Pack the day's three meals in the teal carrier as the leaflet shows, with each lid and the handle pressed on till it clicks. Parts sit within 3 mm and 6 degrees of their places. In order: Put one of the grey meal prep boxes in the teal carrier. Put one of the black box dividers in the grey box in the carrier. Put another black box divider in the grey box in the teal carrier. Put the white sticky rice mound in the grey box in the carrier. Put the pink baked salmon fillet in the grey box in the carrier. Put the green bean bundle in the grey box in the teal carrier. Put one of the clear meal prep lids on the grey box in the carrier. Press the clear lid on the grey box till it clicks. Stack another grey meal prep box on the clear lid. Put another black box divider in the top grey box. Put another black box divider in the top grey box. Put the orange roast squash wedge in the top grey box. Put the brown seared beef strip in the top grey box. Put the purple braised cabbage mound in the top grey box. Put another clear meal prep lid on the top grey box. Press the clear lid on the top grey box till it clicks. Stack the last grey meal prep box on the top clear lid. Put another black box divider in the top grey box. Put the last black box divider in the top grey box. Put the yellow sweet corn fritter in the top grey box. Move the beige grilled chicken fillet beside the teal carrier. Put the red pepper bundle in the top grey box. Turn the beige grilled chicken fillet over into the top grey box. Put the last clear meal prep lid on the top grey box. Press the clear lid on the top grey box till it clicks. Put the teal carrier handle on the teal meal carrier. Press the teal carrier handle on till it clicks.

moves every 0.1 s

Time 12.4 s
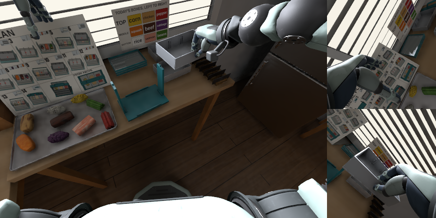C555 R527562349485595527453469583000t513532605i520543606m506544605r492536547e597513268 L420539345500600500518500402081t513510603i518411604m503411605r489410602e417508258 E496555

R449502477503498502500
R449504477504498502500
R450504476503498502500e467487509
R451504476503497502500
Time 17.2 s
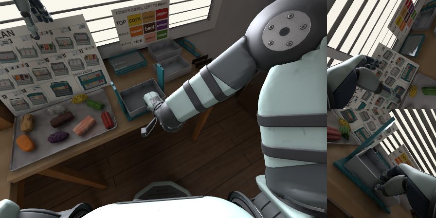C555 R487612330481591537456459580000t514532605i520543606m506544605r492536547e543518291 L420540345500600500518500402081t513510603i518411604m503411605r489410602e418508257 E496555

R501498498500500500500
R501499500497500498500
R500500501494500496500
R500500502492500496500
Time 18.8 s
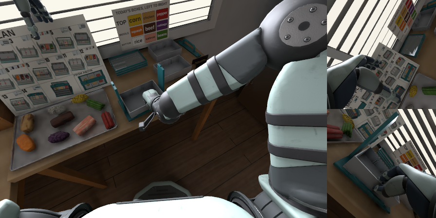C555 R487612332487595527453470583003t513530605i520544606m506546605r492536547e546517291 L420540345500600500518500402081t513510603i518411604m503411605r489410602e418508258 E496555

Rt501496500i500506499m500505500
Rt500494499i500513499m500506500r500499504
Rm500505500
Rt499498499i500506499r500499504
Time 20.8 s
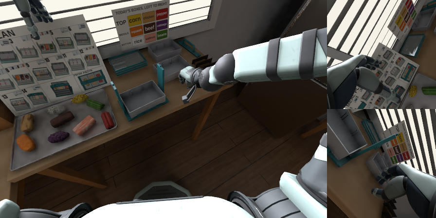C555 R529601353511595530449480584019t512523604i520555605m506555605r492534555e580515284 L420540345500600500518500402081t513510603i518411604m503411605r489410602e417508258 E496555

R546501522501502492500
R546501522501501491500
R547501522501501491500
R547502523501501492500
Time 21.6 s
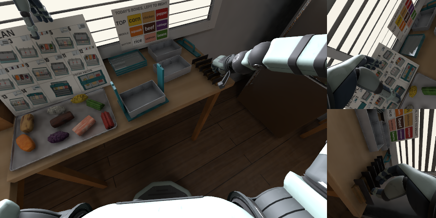C555 R568603373534589531448491585019t512523604i520555605m506555605r492534555e591521285 L420539345500600500518500402081t513510603i518411604m503411605r489410602e417508258 E496555

R511509505501501498500
R504505501
hold
hold
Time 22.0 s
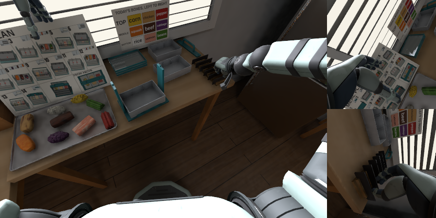C555 R571606375536588531449491585019t512523604i520555605m506555605r492534555e591523286 L420539345500600500518500402081t513510603i518411604m503411605r489410602e417508257 E496555

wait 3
R499499499
hold
R499499499
hold
hold
R501508499
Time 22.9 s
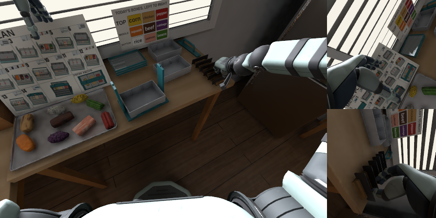C555 R571606375536588531449491585019t512523604i520555605m506555605r492534555e591523286 L420539345500600500518500402081t513510603i518411604m503411605r489410602e417508258 E496555

R501516499
R501518500
R500515500t500502500i499499500m500499500
R500509499t500505500i499495500m500495500
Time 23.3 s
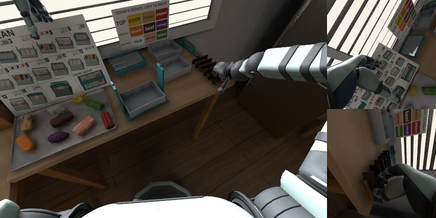C555 R571613375536588531449491585019t512524604i520555605m506555605r492534555e591526289 L420539345500600500518500402081t513510603i518411604m503411605r489410602e417508257 E496555

R500504498
Rt500505500i500495500m500495500
Rt500504500i500495500m500495500
Rt500504500i500495500m500495500
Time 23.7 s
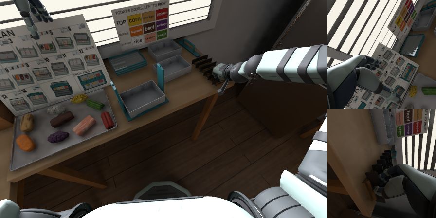C555 R571614375536588531449491585007t512529604i520549605m506549605r492534555e591527289 L420539345500600500518500402081t513510603i518411604m503411605r489410602e417508258 E496555

Rt500504500i500495500m500495500
Rt500504500i500495500m500495500
Ri500496500m500496500
Rt501504499i500498499m499499499
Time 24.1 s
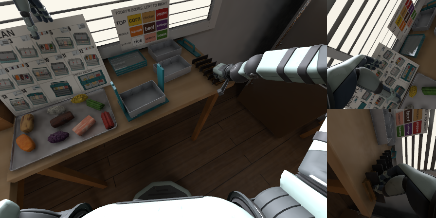C555 R571614375536588531449491585000t512531605i520544606m506544606r492534555e591527289 L420539345500600500518500402081t513510603i518411604m503411605r489410602e417508258 E496555

Rt501509496i499497497m499497497r500500498
Rt502513495i498496497m499496497
Rr500500497
R500498499t501511496i499494498m500495498
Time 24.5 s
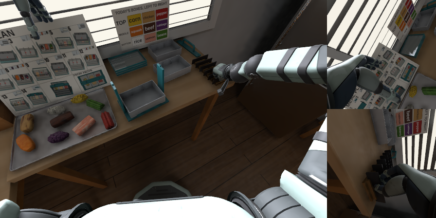C555 R571614375536588531449491585000t513533604i519545605m505545605r492534553e591527289 L420539345500600500518500402081t513510603i518411604m503411605r489410602e417508258 E496555

R500490499r500500498
R500480499r500500498
R498468498500499500500
R495460496500497500500m499494497r500500498
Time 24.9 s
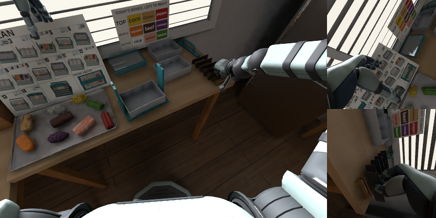C555 R571606375536588531448491585000t512533604i520544605m506545605r492534551e591523286 L420539345500600500518500402081t513510603i518411604m503411605r489410602e417508257 E496555

R483463492501492500500e501485484
R472471487501486499500r500500498e502489486
R466479484501483499500e502492489
R463482484501481499500
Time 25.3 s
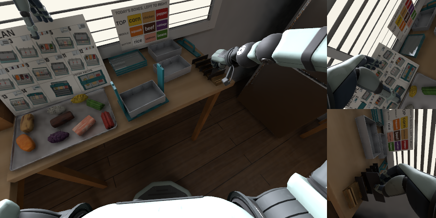C555 R560593370530587539434490574000t512533604i520544605m505545605r492534549e592517279 L420539345500600500518500402081t513510603i518411604m503411605r489410602e417508258 E496555

R463484484501481500500r500501499
R463484483501481500500
R463484483501481500500
R463484484501481500500
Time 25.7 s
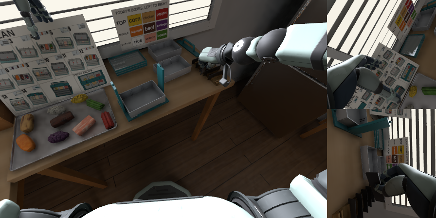C555 R544587364518586547416489552000t512533604i520544605m505545605r492535548e592515276 L420539345500600500518500402081t513510603i518411604m503411605r489410602e417508258 E496555

R463484484501482500500r500501499
R463484484501481500500
R463484484501481499500
R464484484501481499500
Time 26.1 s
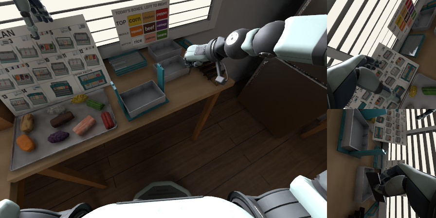C555 R528580357505586551404489527000t512533604i520544605m505545605r492536547e589512275 L420539345500600500518500402081t513510603i518411604m503411605r489410602e417508258 E496555

R464484484501481500500
R464484485501482500500
R463484485501482500500
R463484484501481500500e489501510
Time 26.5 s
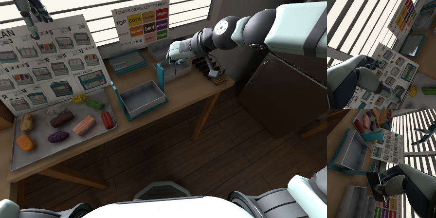C555 R511573351491585552401490500000t512533604i520544605m505545605r492536547e584511276 L420539345500600500518500402081t513510603i518411604m503411605r489410602e417508258 E496555

R464484484501481500500
R465484485501481500500
R464486485501481500500
R464489485501482500500
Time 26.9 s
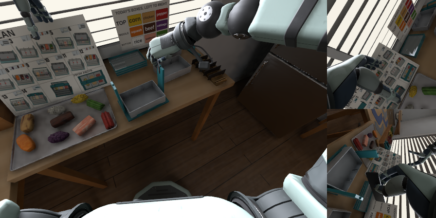C555 R495567344477584549405490471000t512533604i520544605m505545605r492536547e578511280 L420540345500600500518500402081t513510603i518411604m503411605r489410602e417508258 E496555

R465496485501482500500
R466504486501483500500
R470518488501485500500
R475531490501487500500
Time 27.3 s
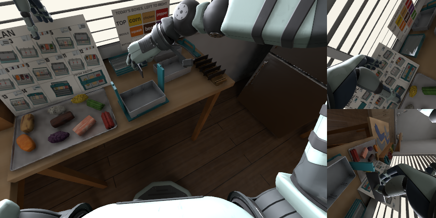C555 R480569338465584543415491449000t512533604i520544605m505545605r492536547e569513286 L420540345500600500518500402081t513510603i518411604m503411605r489410602e418508258 E496555

R483539493501491500500
R491543496500495500500
R497544497500497500500e494520518
R500543498
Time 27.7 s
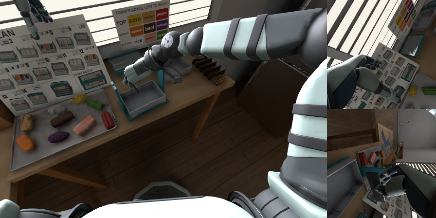C555 R475587336462584539420492440000t512533604i520544605m505545605r492536547e564520294 L420539345500600500518500402081t513510603i518411604m503411605r489410602e418508258 E496555

R501535499
R501527499
R501515499
hold
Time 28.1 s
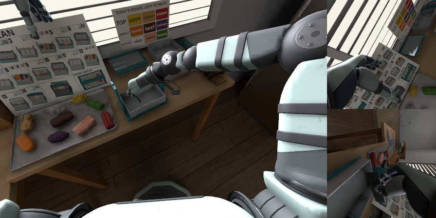C555 R475599336461583539420491440000t512533604i520544605m505545605r492536547e562525298 L420539345500600500518500402081t513510603i518411604m503411605r489410602e418508257 E496555

hold
hold
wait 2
R502499499
hold
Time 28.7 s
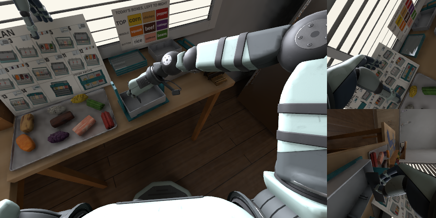C555 R475599336462583539420491440000t512533604i520544605m505545605r492536547e563525298 L420539345500600500518500402081t513510603i518411604m503411605r489410602e418508257 E496555

hold
hold
R502502499500501502500
R503505499501502503500
R503507499501502503500
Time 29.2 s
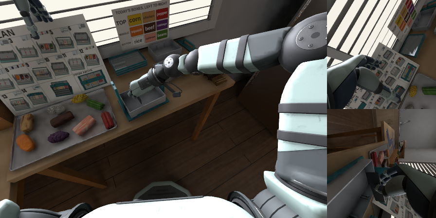C555 R476601336460582541419490442000t512533604i520544605m505545605r492536547e564526298 L420539345500600500518500402081t513510603i518411604m503411605r489410602e418508258 E496555

R502507498i498493497
R501507498500500501500
R500505499
R501503497
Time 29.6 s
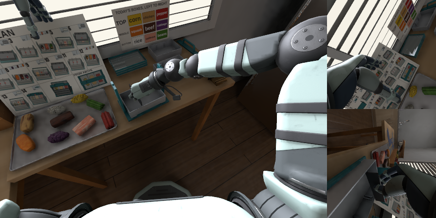C555 R476603336459582541419489442000t512533604i520544605m505545605r492536547e564527299 L420539345500600500518500402081t513510603i518411604m503411605r489410602e418508258 E496555

R502501496
R502501498496500498500
R500502500493500495500
R499504501494500496500
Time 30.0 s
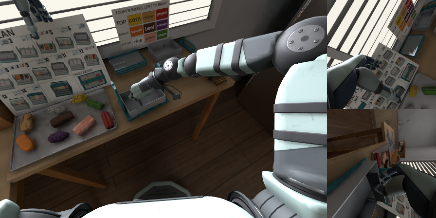C555 R476605335463586536419489443000t512533604i520544605m505544605r492536547e563528300 L420539345500600500518500402081t513510603i518411604m503411605r489410602e418508257 E496555

R500505500
hold
hold
hold
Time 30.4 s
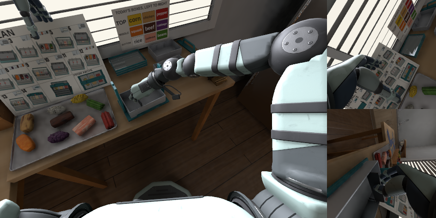C555 R476606335463586535419488443000t512533604i520544605m505544605r492536547e562529301 L420539345500600500518500402081t513510603i518411604m503411605r489410602e418508257 E496555

hold
R501507499501500500500
R501513499
R500515499501500500500
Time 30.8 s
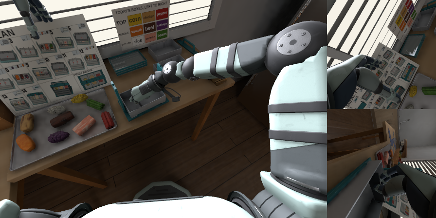C555 R476609335463586535419489443000t512533604i520544605m505544605r492536547e561530301 L420539345500600500518500402081t513510603i518411604m503411605r489410602e418508258 E496555

R500514499502500500500
R501508499
R501502499
hold
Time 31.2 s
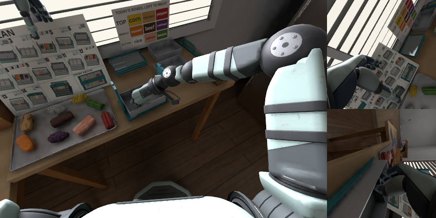C555 R476612335463585537419490443000t512533604i520544605m505544605r492536547e560532302 L420539345500600500518500402081t513510603i518411604m503411605r489410602e418508258 E496555

hold
Rt501508497i498495498m500496498
R501500499t500503499i499498499m500499499
Rt500499500i500501500m500501500
hold
Rt500499500i501501500m500501500
Ri500501500m500501500
Rt500497500i500503500m500503500
Rt500496500i500504500m500504500
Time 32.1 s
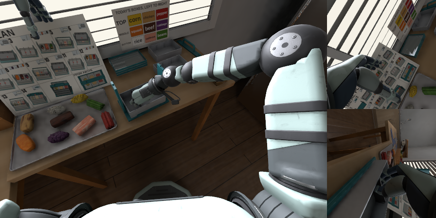C555 R476613335463585537419490443005t512530604i520547605m505548605r492536547e560532302 L420539345500600500518500402081t513510603i518411604m503411605r489410602e418508258 E496555

Ri500504500m500505500r500499502
Rt501498500i500504500r500499504
R501497499r500499504
R501490499r500499505
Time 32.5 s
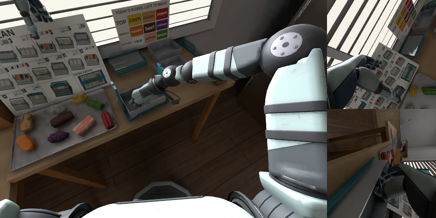C555 R476612335463585537419490443012t513527604i520551605m505552605r492535551e561532302 L420539345500600500518500402081t513510603i518411604m503411605r489410602e418508257 E496555

R501481499t500498500i500502500m500502500r500499504
R503472499500501500500t500496500i500504500m500504500r500499504
R509469499500504500500
R522479501500510500500
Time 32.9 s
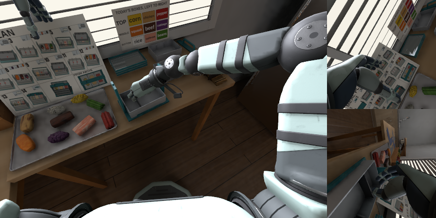C555 R478601336465585538416490446019t512524604i520555605m505555605r492533555e563526298 L420539345500600500518500402081t513510603i518411604m503411605r489410602e418508257 E496555

R534492504499516500500e528489488
R541499506499519500500e530493488
R542500506500519500500e528493486
R541501505500519499500e526494485
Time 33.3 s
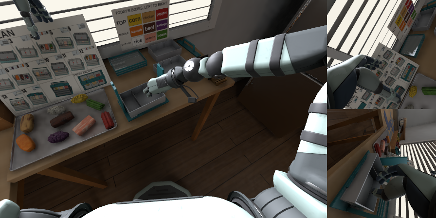C555 R495601339477586546405490471020t512524604i520555605m505556605r492533555e575521292 L420539345500600500518500402081t513510603i518411604m503411605r489410602e417508257 E496555

R539500505499519500500
R539500507499519500500
R539500509500519500500
R539500511500519499500
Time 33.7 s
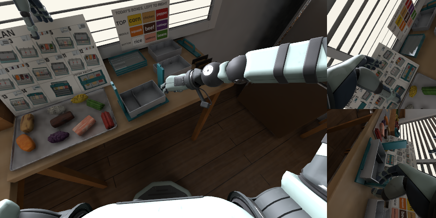C555 R512601343490586549401490499020t512524604i520555605m505556605r492533555e586519286 L420539345500600500518500402081t513510603i518411604m503411605r489410602e418508258 E496555

R538500513500519500500
R537500515500520500500
R537501517499520500500
R536500519499519500500
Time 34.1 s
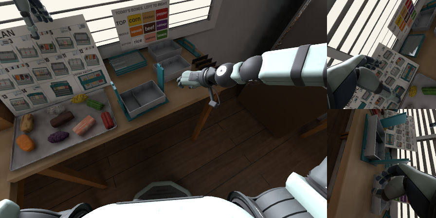C555 R529602351505587549405490528020t512524604i520555605m505556605r492533555e591519282 L420539345500600500518500402081t513510603i518411604m503411605r489410602e417508258 E496555

R535500521500519500500
R534499524500519500500
R535500526500519500500
R534500527500519500500
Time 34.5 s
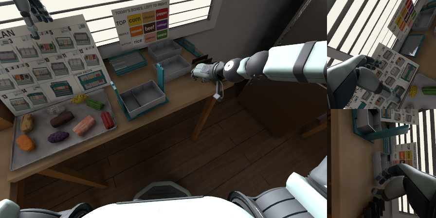C555 R544602362518587545416490553020t512524604i520555605m505556605r492533555e592519281 L420539345500600500518500402081t513510603i518411604m503411605r489410602e417508258 E496555

R534500528500519500500e495505510
R533500529499519500500e494507512
R533500530500519500500
R532500530500519500500
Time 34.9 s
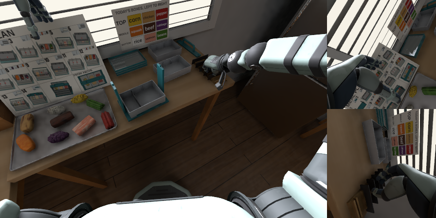C555 R559602375530588538434490575020t512524604i520555605m505556605r492533555e589521285 L420539345500600500518500402081t513510603i518411604m503411605r489410602e417508258 E496555

R531500528500518500500
R522505520500514500500
R513509511500508500500
R506507504
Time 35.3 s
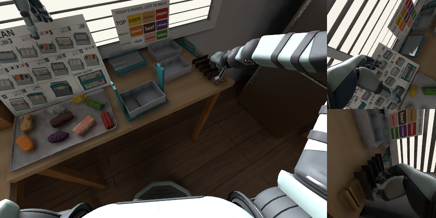C555 R567605382536588531448491585020t512524604i520555605m505556605r492533555e586525291 L420539345500600500518500402081t513510603i518411604m503411605r489410602e417508257 E496555

hold
hold
hold
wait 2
R499499499
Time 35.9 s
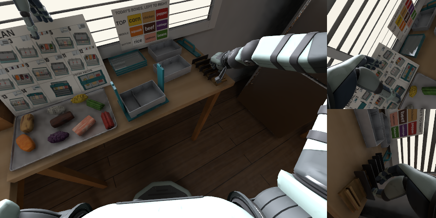C555 R567605383536588531448491585020t512524604i520555605m505556605r492533555e586525291 L420539345500600500518500402081t513510603i518411604m503411605r489410602e417508257 E496555

hold
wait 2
R499508499
R498517499
R499519499
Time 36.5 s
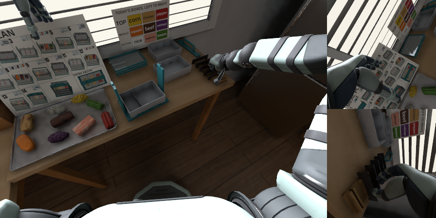C555 R567609383536588531448491585020t512524604i520555605m505556605r492533555e585527293 L420539345500600500518500402081t513510603i518411604m503411605r489410602e417508258 E496555

R500516499t500501500m500499500
R500510499t500504500i500496500m500495500
R500504499
Rt500504500m500495500
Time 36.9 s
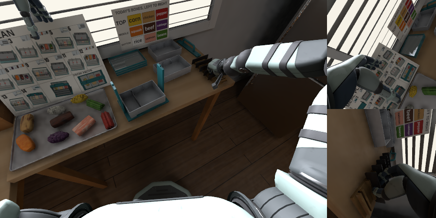C555 R566614383536588531448491585014t513526604i520553605m505552605r492533555e585529294 L420539345500600500518500402081t513510603i518411604m503411605r489410602e417508257 E496555

Rt500504500i500496500m500495500
Ri500496500m500495500
Rt500503500i500496500m500495500
Rt500504500i500496500m500495500
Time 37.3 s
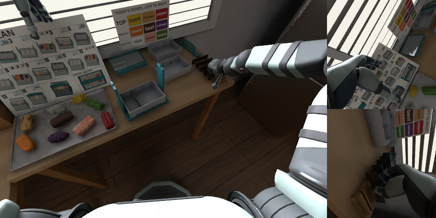C555 R567614383536588531448491585005t513530604i520548605m505546605r492533555e585529294 L420539345500600500518500402081t513510603i518411604m503411605r489410602e417508257 E496555

Ri500496500m500495500
Ri500496500
Rt500501500i500496500m500499499
Rt500506498i499499499m500497498
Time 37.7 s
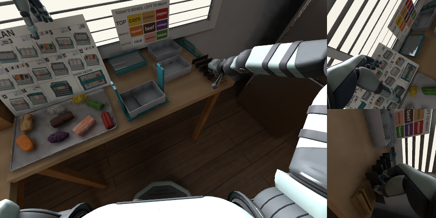C555 R567614383536588531448491585001t513531605i521544605m506544606r492533555e585529294 L420539345500600500518500402081t513510603i518411604m503411605r489410602e417508257 E496555

Rt501511496i499498498m499495497r500500498
R500498498t501513495i498497498m499494497
R500490498r500500497
R499480498i499496498
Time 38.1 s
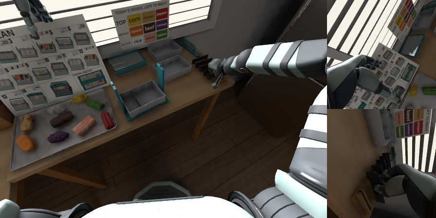C555 R567613382536588531448491585000t512533604i519545605m505544606r492534553e585528294 L420539345500600500518500402081t513510603i518411604m503411605r489410602e417508257 E496555

R494470496501497500500m500493496r500500498
R487466492501492500500i499495498r500500498
R479470488501487499500e506487486
R472477484501483499500m499494497r500500498
